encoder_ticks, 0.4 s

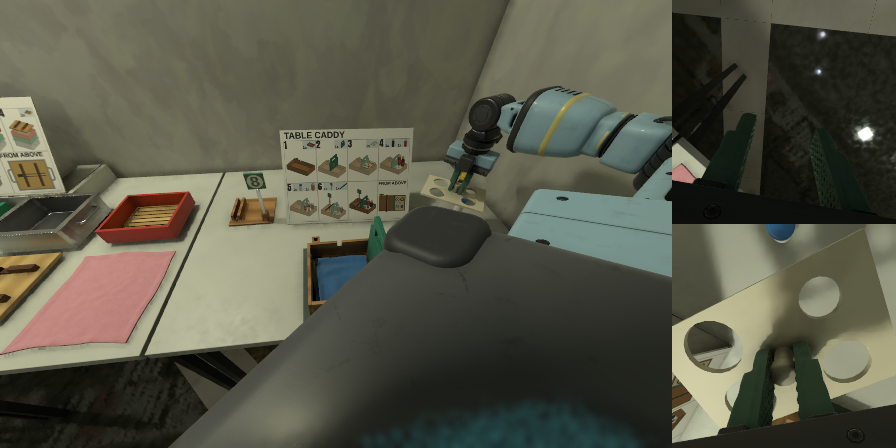R joints 87 109 -77 94 96 -84 -107, 250 -684 163, 0 0 -100, -100 -4 0, 16. L joints 98 75 -66 132 100 -103 59, 331 327 232, 0 0 -100, -1 100 0, 43. Torso joints 478. Base. Head -45 45. Camera 121 -58 551, 50 -50 -71, -71 -71 0
3041,3287,1166,3112,3140,1096,828,16,3167,2897,1299,3555,3181,873,2716,43,478,0,0,2048,1535,2561

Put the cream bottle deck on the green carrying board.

3057,3327,1146,3221,3138,1108,1030,0,3167,2897,1299,3554,3180,873,2716,43,478,0,0,2048,1537,2561
